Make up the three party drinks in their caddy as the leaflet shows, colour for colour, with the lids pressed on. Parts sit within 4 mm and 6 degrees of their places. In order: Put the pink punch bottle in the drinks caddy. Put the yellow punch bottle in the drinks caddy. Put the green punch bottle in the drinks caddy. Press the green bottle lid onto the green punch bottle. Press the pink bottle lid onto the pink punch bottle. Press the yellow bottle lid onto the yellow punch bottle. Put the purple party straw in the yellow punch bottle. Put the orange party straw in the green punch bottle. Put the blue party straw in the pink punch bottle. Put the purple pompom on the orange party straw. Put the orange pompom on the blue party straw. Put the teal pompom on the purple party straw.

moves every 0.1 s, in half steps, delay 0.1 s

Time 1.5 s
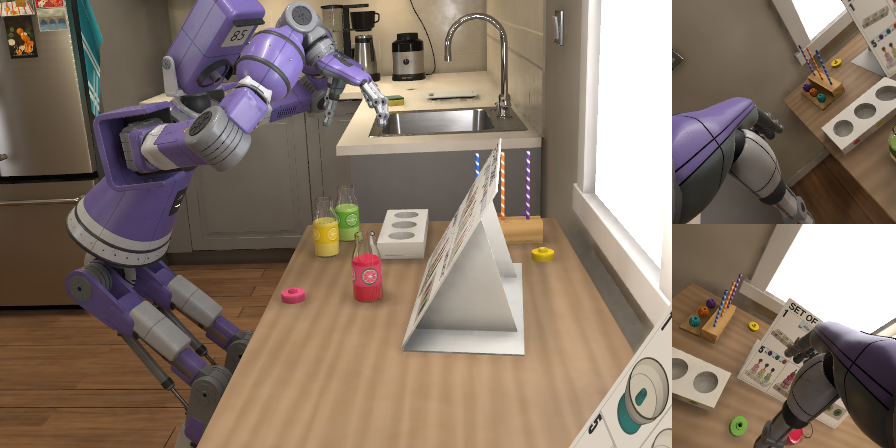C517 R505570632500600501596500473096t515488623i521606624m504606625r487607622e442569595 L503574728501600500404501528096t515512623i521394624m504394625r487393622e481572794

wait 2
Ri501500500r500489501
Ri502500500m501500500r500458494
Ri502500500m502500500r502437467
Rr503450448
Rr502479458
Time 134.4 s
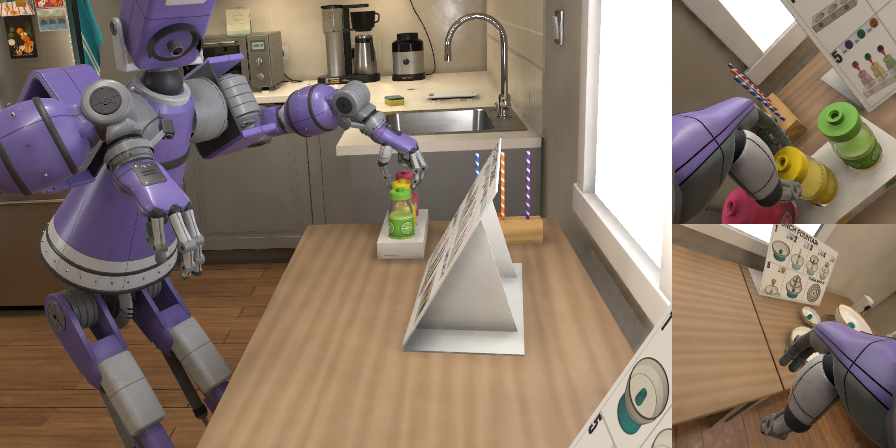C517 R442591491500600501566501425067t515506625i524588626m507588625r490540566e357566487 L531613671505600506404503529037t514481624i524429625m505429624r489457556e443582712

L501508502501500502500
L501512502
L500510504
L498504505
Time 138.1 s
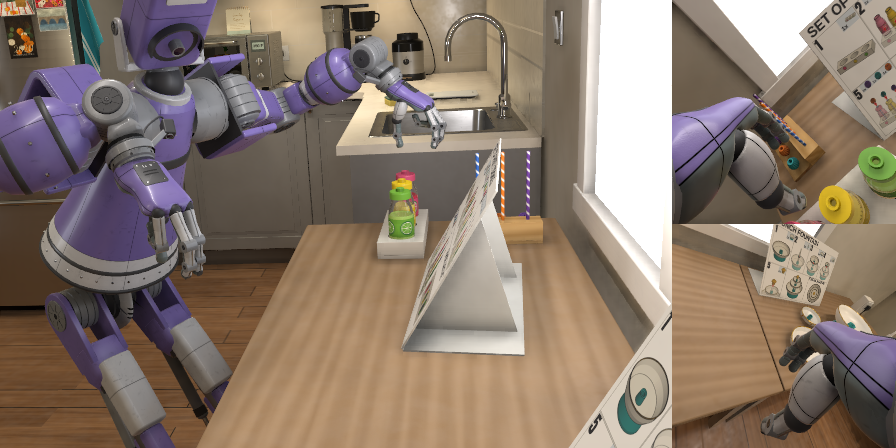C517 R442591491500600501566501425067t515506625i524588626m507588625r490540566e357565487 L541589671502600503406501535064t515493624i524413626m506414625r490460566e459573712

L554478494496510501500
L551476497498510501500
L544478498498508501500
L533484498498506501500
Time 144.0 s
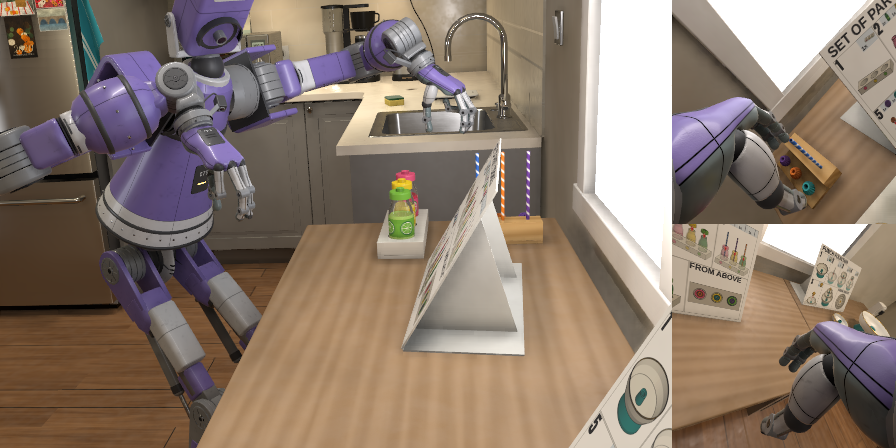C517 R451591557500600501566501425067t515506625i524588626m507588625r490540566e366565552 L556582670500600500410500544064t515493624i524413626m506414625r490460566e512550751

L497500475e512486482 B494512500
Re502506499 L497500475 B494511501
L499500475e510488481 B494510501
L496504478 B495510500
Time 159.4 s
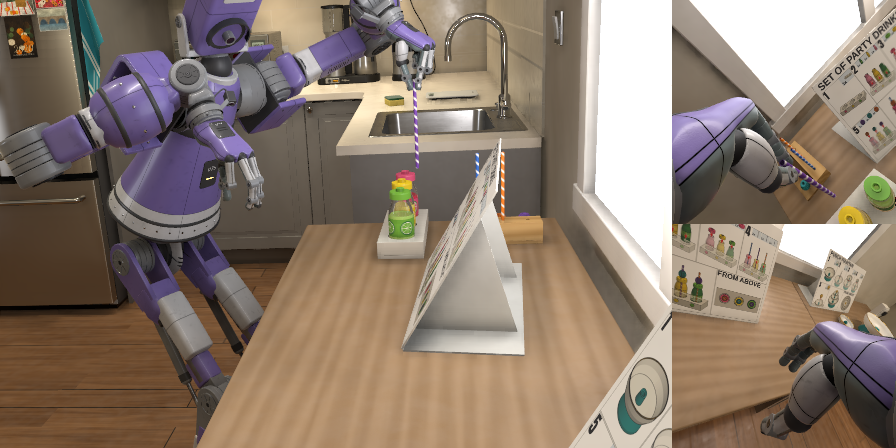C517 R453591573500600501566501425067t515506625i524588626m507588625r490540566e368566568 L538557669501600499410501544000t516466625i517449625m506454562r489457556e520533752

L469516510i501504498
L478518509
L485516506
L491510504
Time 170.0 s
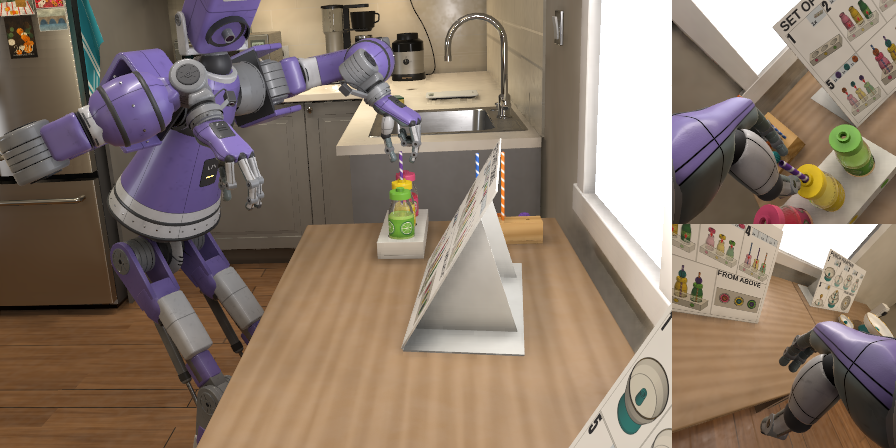C517 R453591573500600501566501425067t515506625i524588626m507588625r490540566e368565568 L531597671500600500410500544015t515475624i515432626m507457574r490460566e521548757

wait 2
L500494500
L500486500
L500474500
L500464500
L502458499
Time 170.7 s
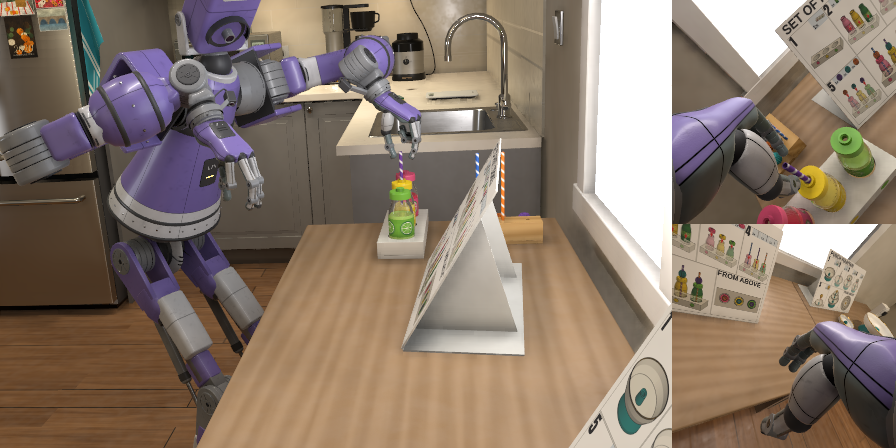C517 R453591573500600501566501425067t515506625i524588626m507588625r490540566e368565568 L531594671500600500410500544015t515475624i515432626m507457574r490460566e521547757

L506458498
L517462495
L531472492
L546484491
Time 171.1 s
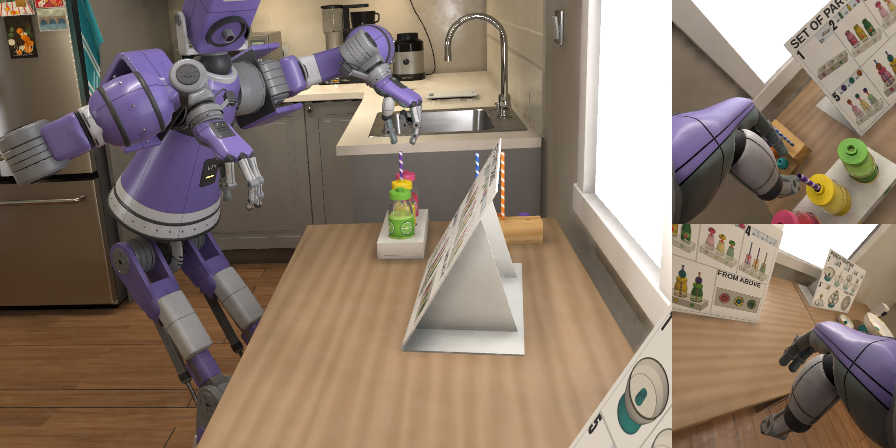C517 R453591573500600501566501425067t515506625i524588626m507588625r490540566e368565568 L534585670500600500410500544015t515475624i515432626m507457574r490460566e521544756

L555496491
L557500493e504498494
Re500500500 L557502491
L558502490e504496488
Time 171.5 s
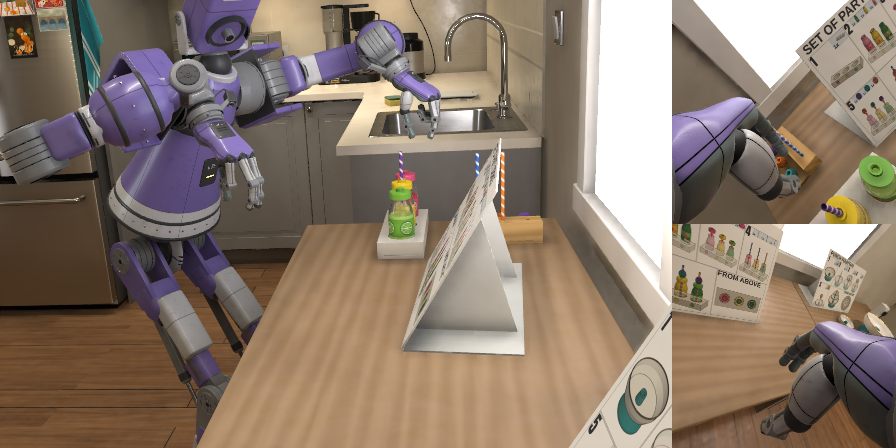C517 R453591573500600501566501425067t515506625i524588626m507588625r490540566e367564568 L544584669500600500410500544015t515475624i515432626m507457574r490460566e522544755

L560504489
L560490487
L556500489
L556502489
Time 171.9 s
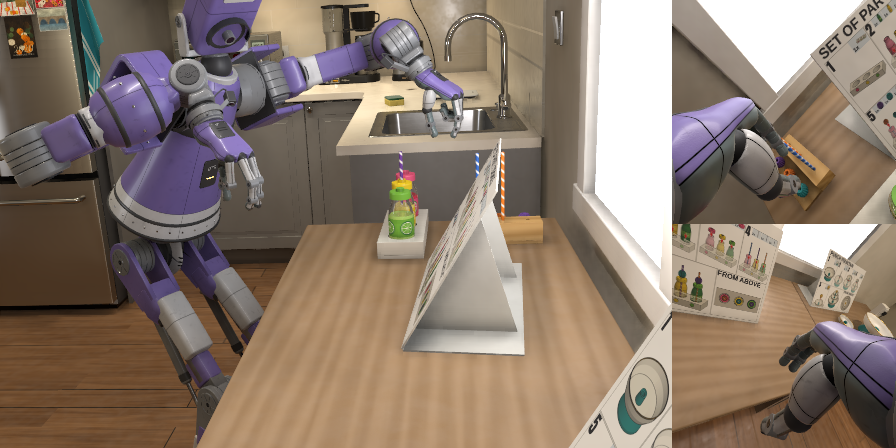C517 R453591573500600501566501425067t515506625i524588626m507588625r490540566e368566568 L557584666500600500410500544015t515475624i515432626m507457574r490460566e524544751

L556500489
L556498489
L558500490
L560502489
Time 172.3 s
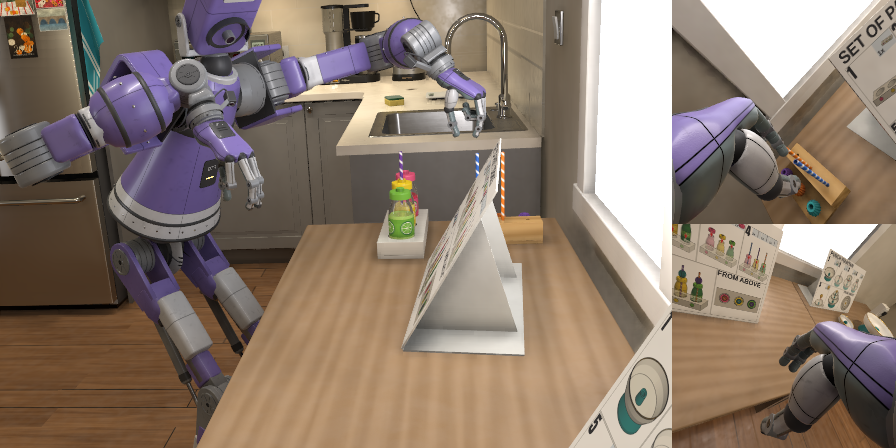C517 R453591573500600501566501425067t515506625i524588626m507588625r490540566e368566568 L569584664500600500410500544015t515475624i515432626m507457574r490460566e526544746

L556504489e509496473
L555506491
L551506493
L541518495
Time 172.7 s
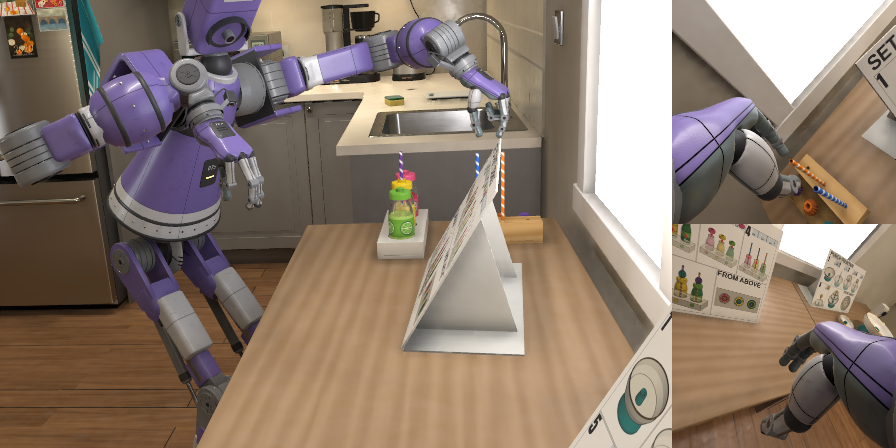C517 R453591573500600501566501425067t515506625i524588626m507588625r490540566e368565568 L580584662500600500410500544015t515475624i515432626m507457574r490460566e527544741

L530528495
L516538496
L506544498
L500544500
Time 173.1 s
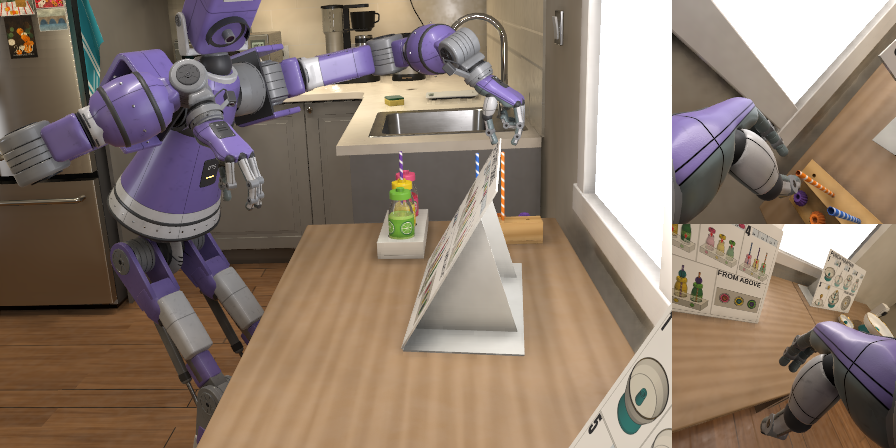C517 R453591573500600501566501425067t515506625i524588626m507588625r490540566e368565568 L587590661500600500410500544015t515475624i515432626m507457574r490460566e529546738

L497540499
L499526498
L500516500
L500508500
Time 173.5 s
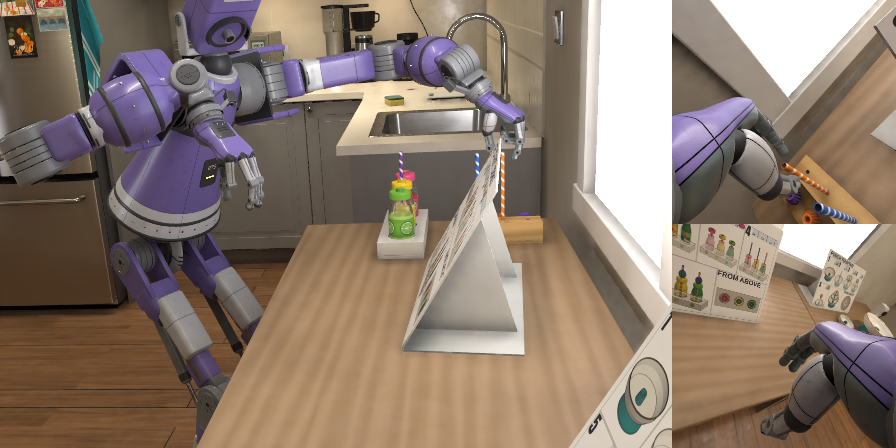C517 R453591573500600501566501425067t515506625i524588626m507588625r490540566e368565568 L586598660500600500410500544015t515475624i515432626m507457574r490460566e529550738

hold
hold
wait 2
L499500503t500497500i500505500
L500500504t500495500i500506500e499492503
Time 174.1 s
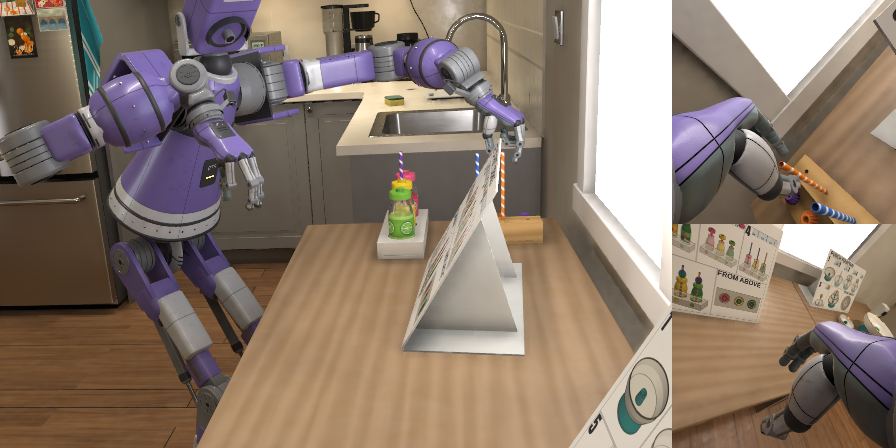C517 R453591573500600501566501425067t515506625i524588626m507588625r490540566e368565568 L586599660500600500410500544015t515475624i515432626m507457574r490460566e529550738

Lt500495500i500507500
Lt500495500i501507500
Lt500496500i501507500
Lt500496500i501507500
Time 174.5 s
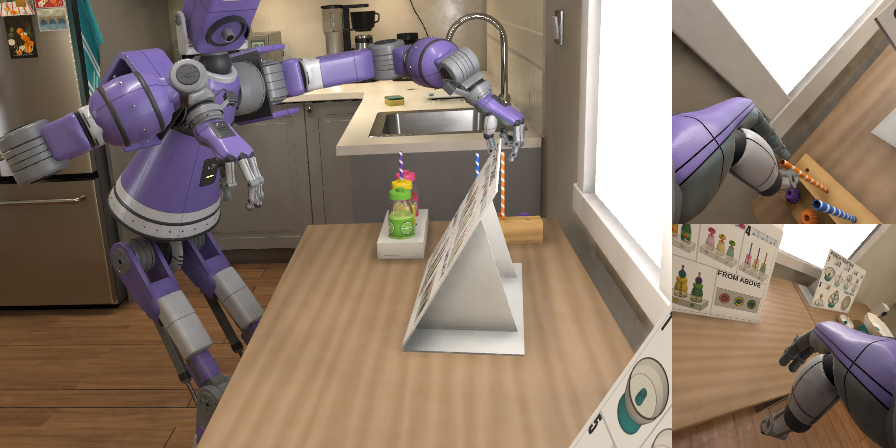C517 R453591573500600501566501425067t515506625i524588626m507588625r490540566e368565568 L586599661500600500410500544005t515469624i516440626m507457574r490460566e529549739

Lt500495500i501507500
Lt500495500i501506499
Lt500499500i500503499
Lt500495498i501507498m500500499r500500499
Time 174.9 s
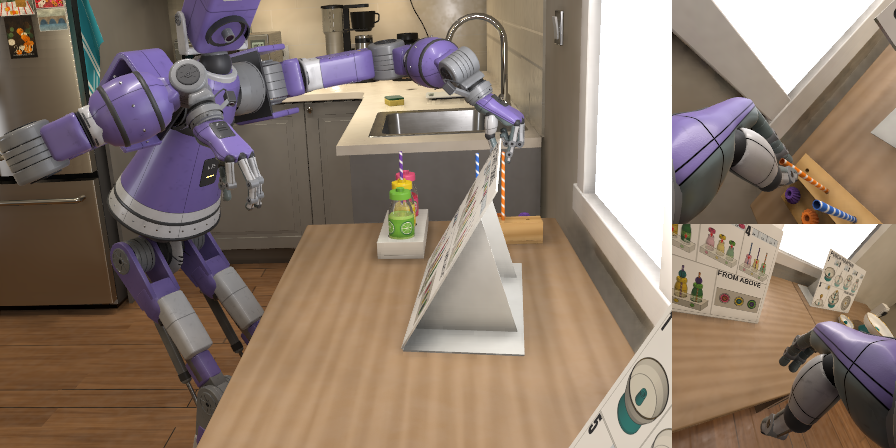C517 R453591573500600501566501425067t515506625i524588626m507588625r490540566e368565568 L586599661500600500410500544000t515465625i517446626m506457574r490460566e529549739

Lt501490496i502510496m500500497r500500497
Lt501489496i502511496
Lt501489497i501511496m500500497r500500497
Lm500500497r500500497
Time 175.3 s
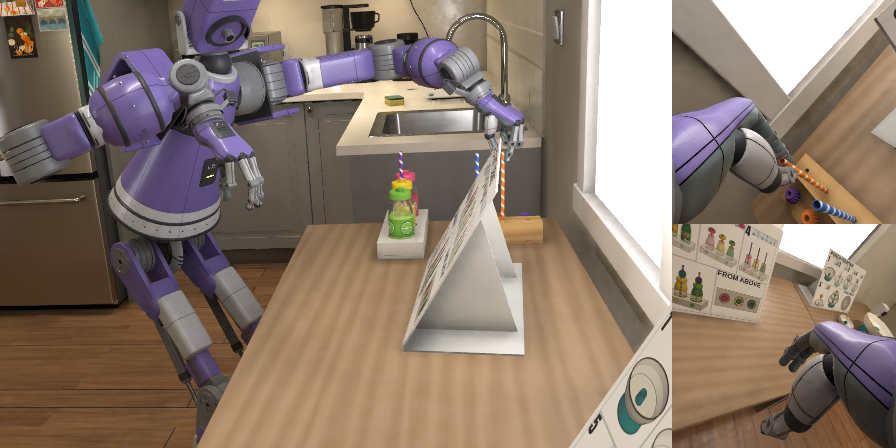C517 R453591573500600501566501425067t515506625i524588626m507588625r490540566e368565568 L586599661500600500410500544000t515465624i517447626m506457571r490460563e529549739

Lm500500497
Li502511496m500500497r500500497
hold
L501496502m500500497r500499497
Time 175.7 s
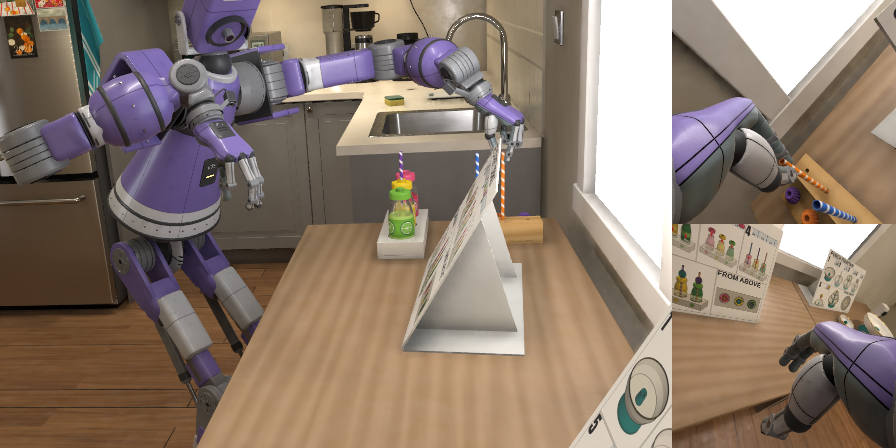C517 R453591573500600501566501425067t515506625i524588626m507588625r490540566e368565568 L586599661500600500410500544000t515465624i516447626m507456567r490460559e529549739

L501494502
L498488501m500500497
L498482501m500499498r500499499
L500476500
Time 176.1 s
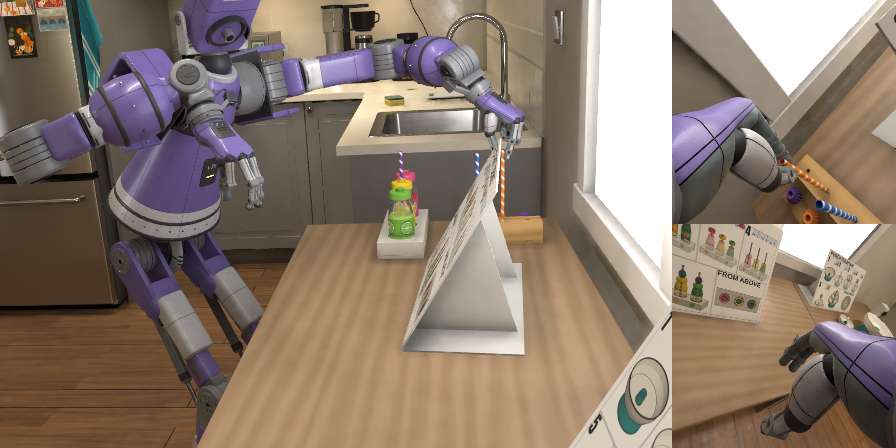C517 R453591573500600501566501425067t515506625i524588626m507588625r490540566e368565568 L586597661500600500410500544000t515465624i517447626m507456564r490459557e529549739

L500476500
L500476500m500499499r500499499
L502474499
L502474499
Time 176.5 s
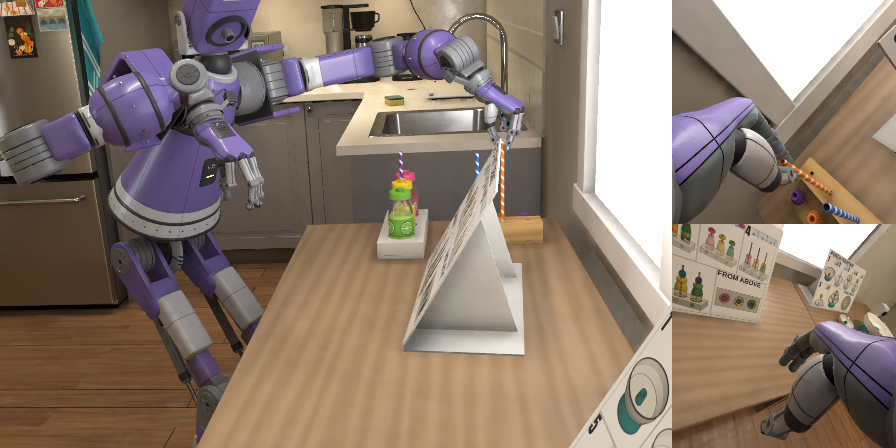C517 R453591573500600501566501425067t515506625i524588626m507588625r490540566e368565568 L586592661500600500410500544000t515465624i517447626m507455563r490458556e529547739

L500474500
L498476501
L500474500
L500476500
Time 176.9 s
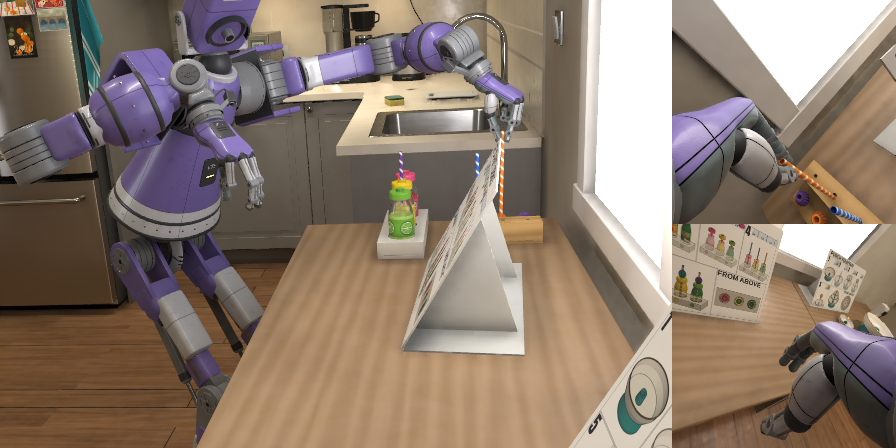C517 R453591573500600501566501425067t515506625i524588626m507588625r490540566e368565568 L586586661500600500410500544000t515465624i517447626m507455563r490457556e528545738

L500478500
L500484500t502489496
L500490500
L500496500
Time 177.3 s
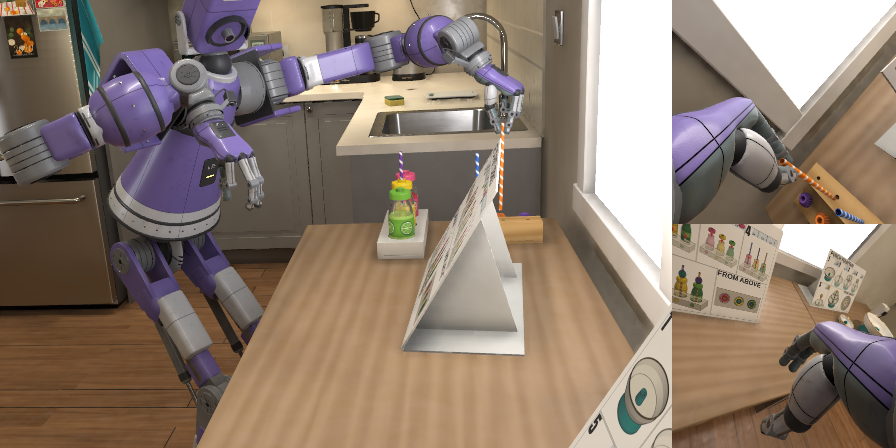C517 R453591573500600501566501425067t515506625i524588626m507588625r490540566e368565568 L586583661500600500410500544000t515465624i517447626m507455563r490457556e528544738

hold
hold
L500496500
L499490498
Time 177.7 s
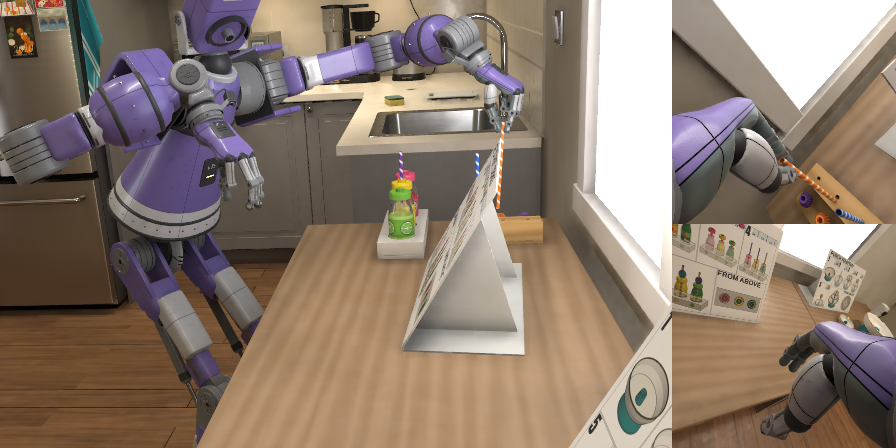C517 R453591573500600501566501425067t515506625i524588626m507588625r490540566e368565568 L586582661500600500410500544000t515465624i517447626m507455563r490457556e528544738

L499482498
L499474496
L494468491e499480492
Re500500500 L488466485
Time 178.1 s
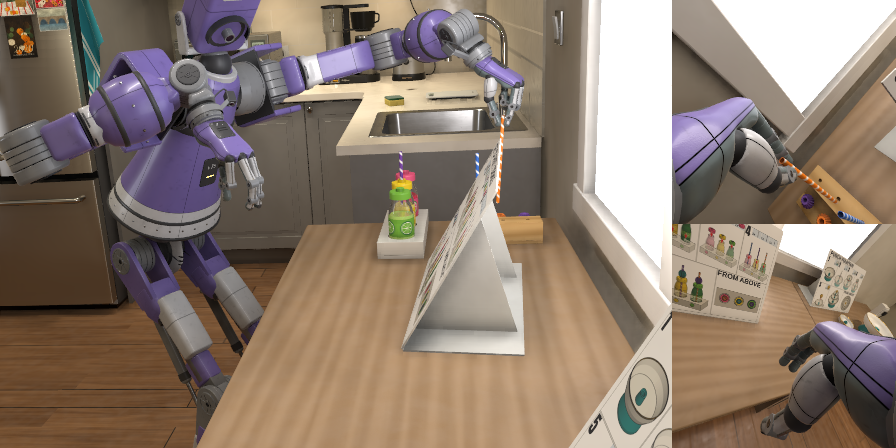C517 R453591573500600501566501425067t515506625i524588626m507588625r490540566e368564568 L586577660500600500410500544000t515465624i517447626m507455563r490457556e528541737

L483468479e498480484
Re504510499 L478476472
L476464471
L473470470
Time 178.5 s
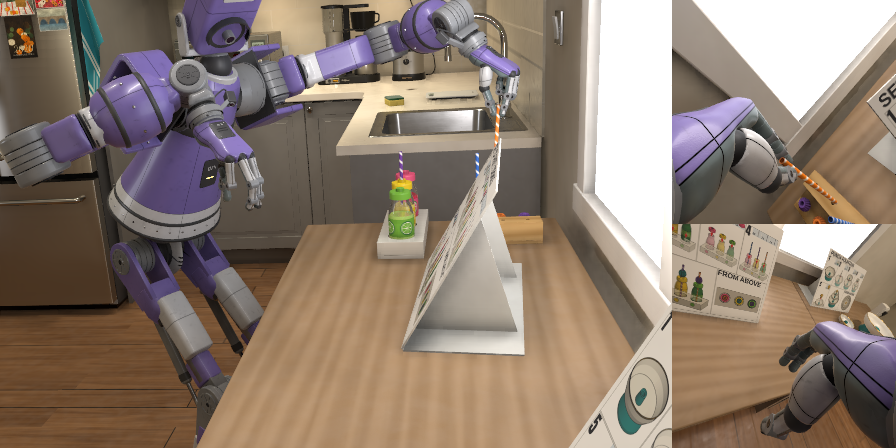C517 R453591572500600501566501425067t515506625i524588626m507588625r490540566e368565568 L582570655501600499410501544000t515465624i517447626m507455563r490457556e528536733

L474478472
L471472470
L469474476
L464478480
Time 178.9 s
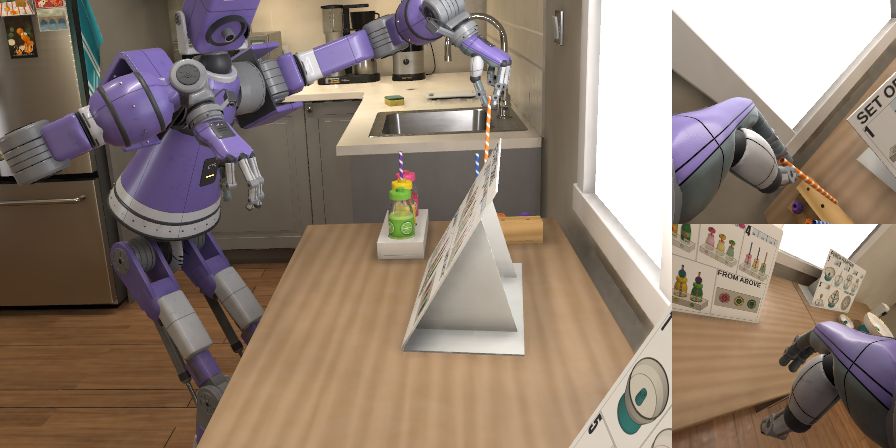C517 R453591573500600501566501425067t515506625i524588626m507588625r490540566e368565568 L576565649500600500410500544000t515465624i517447626m507455563r490457556e528534729

L459484488
L454490497
L451488502
L450486504
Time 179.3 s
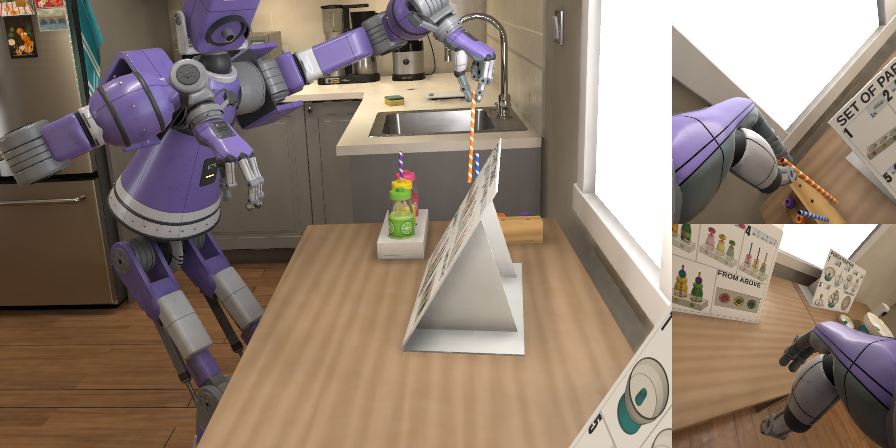C517 R453591573500600501566501425067t515506625i524588626m507588625r490540566e368565568 L566562648501600500410501544000t515464624i517447626m507455563r490457556e527532730

L449484503
L452486499
L452486499t503489497
L449486503
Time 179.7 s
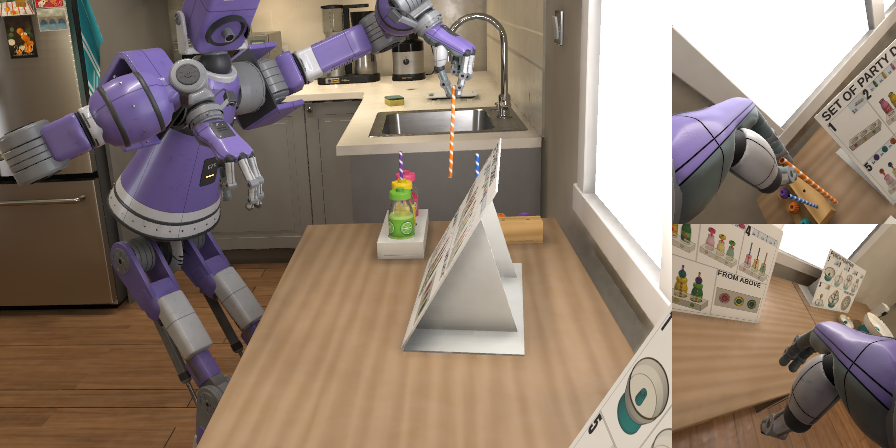C517 R453591573500600501566501425067t515506625i524588626m507588625r490540566e368565568 L556559648501600500410501544000t515465624i517447626m507455563r490457556e526530732

L450488504
L451492502
L451496502e493486505
L448498505t500493498i501507498
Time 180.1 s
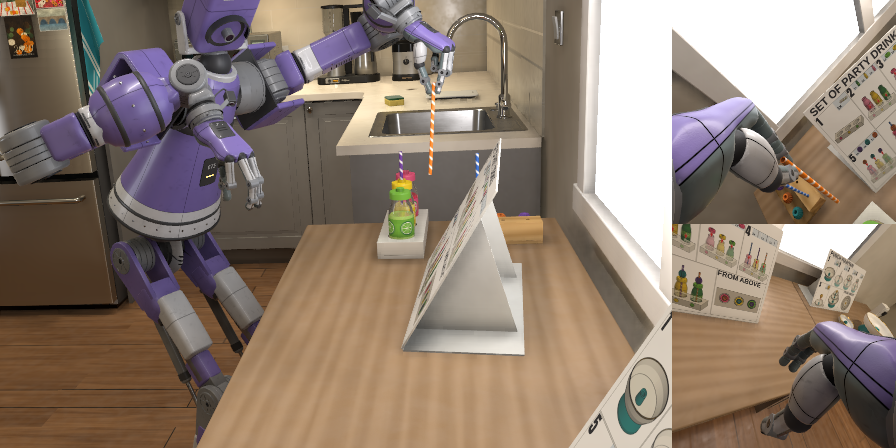C517 R453591573500600501566501425067t515506625i524588626m507588625r490540566e368565568 L547557649501600499410501544000t517464624i517447626m507455563r490457556e525529733

L447500508t500495499i501505499m500501502r500500501
L448502505m500501503r500501503
L454508503t499495499m500501503
L460512503m500500503r500501503
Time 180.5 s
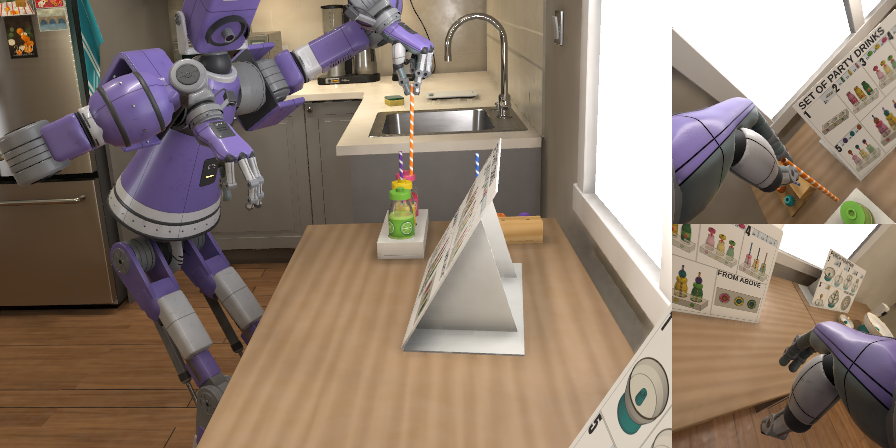C517 R453591573500600501566501425067t515506625i524588626m507588625r490540566e368565568 L535558650501600500410501544000t517465625i517447626m507456565r490458558e524527734

L467518502
L475520503
L484516504
L493510503
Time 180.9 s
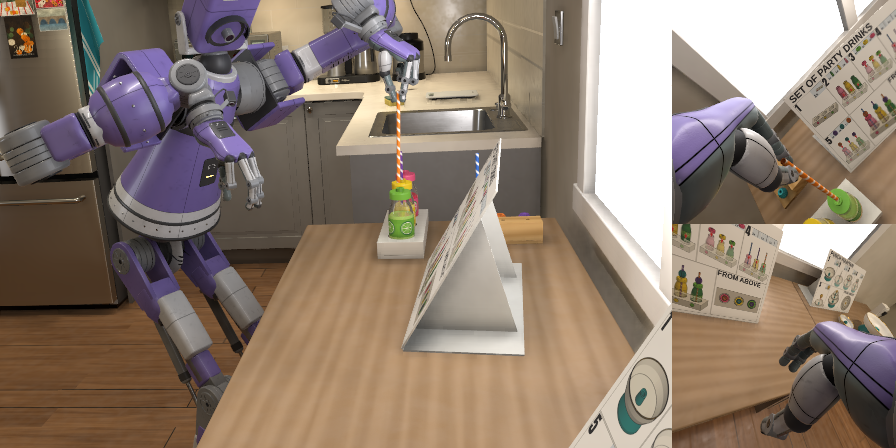C517 R453591573500600501566501425067t515506625i524588626m507588625r490540566e368565568 L530561651501600500410501544000t516466625i517447626m507456567r490459560e524527734

hold
hold
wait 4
L501500502501500497500
L501500502500500496500
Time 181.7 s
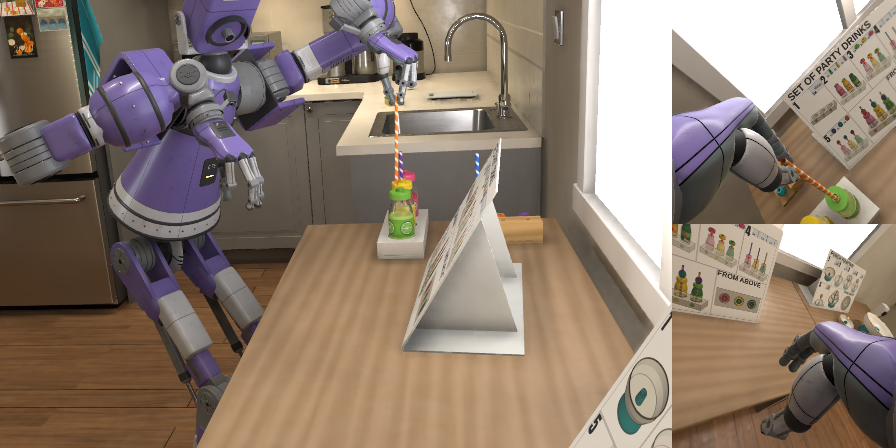C517 R453591573500600501566501425067t515506625i524588626m507588625r490540566e368565568 L529562651500600500410500544000t516466625i517447626m507456567r490459560e524527734

L499500503498500494500
L499502503498500494500
hold
hold
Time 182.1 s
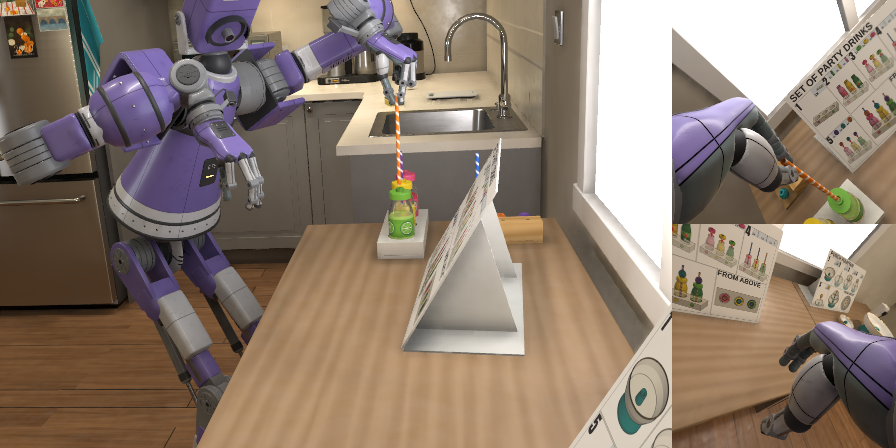C517 R453591573500600501566501425067t515506625i524588626m507588625r490540566e368565568 L529562651504600499410504544000t516466625i517447626m507456567r490459560e524528735

hold
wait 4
L500502500
L500504500e497496503
L500506500
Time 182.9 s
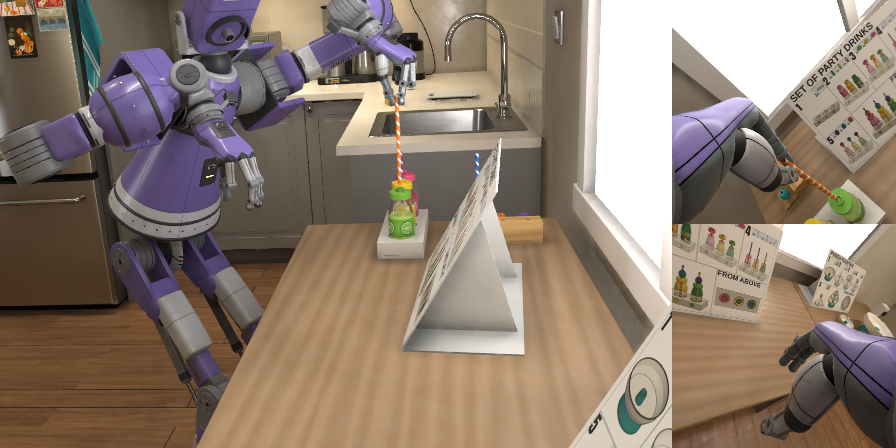C517 R453591573500600501566501425067t515506625i524588626m507588625r490540566e368565568 L529562651504600499410504544000t516466625i517447626m507456567r490459560e524528735

L500508500
L500508500
L500510500
L500512500
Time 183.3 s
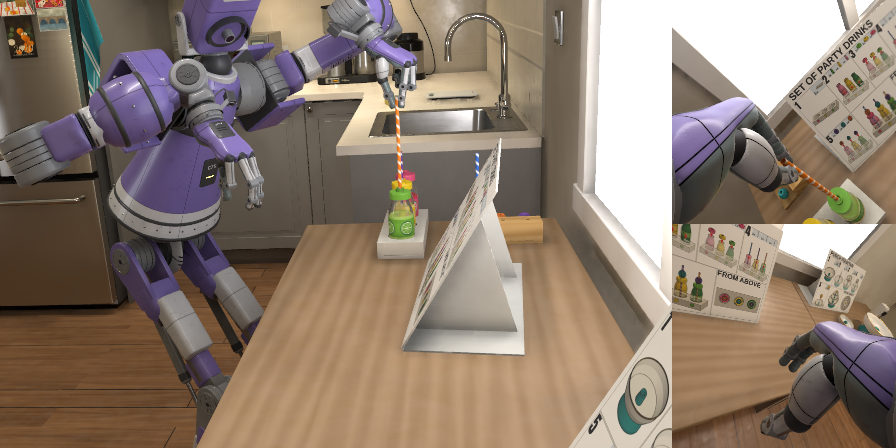C517 R453591573500600501566501425067t515506625i524588626m507588625r490540566e368565568 L529564651504600499410504544000t516466625i517447626m507456567r490459560e524528735

L499512498
L499512498
L499514498
L500514500
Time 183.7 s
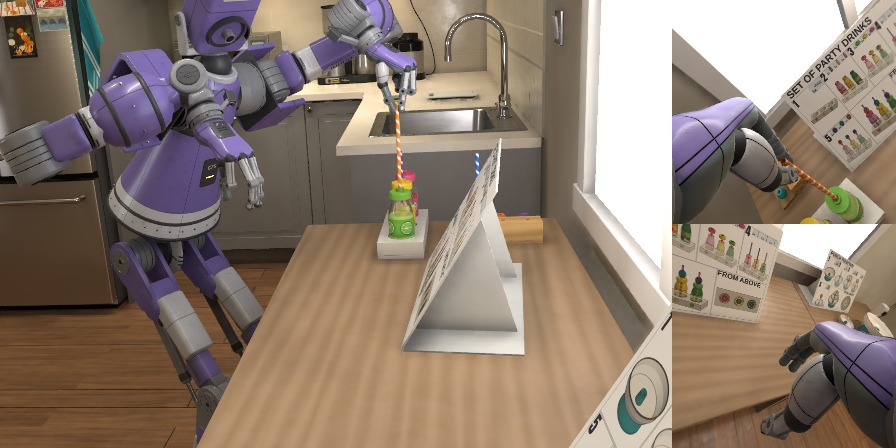C517 R453591573500600501566501425067t515506625i524588626m507588625r490540566e368565568 L529567651504600499410504544000t516466625i517447626m507456567r490459560e525529735

L500514500
L498512501
L498512501
L501512502
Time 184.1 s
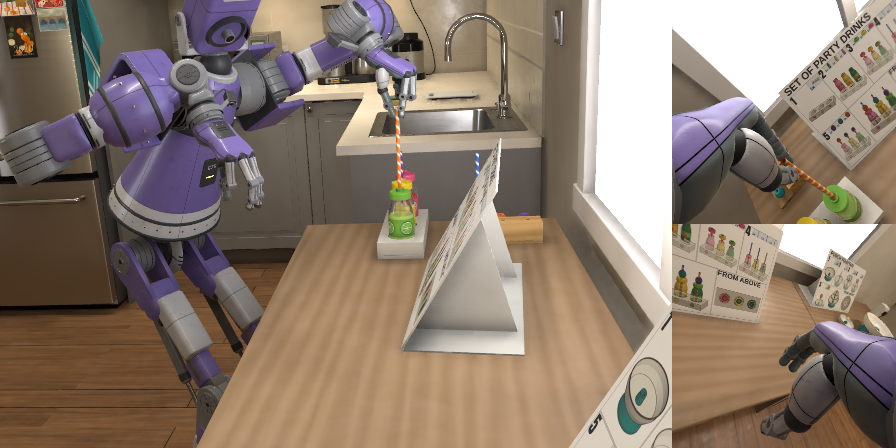C517 R453591573500600501566501425067t515506625i524588626m507588625r490540566e368565568 L529570651504600499410504544000t516466625i517447626m507456567r490459560e525530735

L501512502
L500510500
L500510500
L500512500
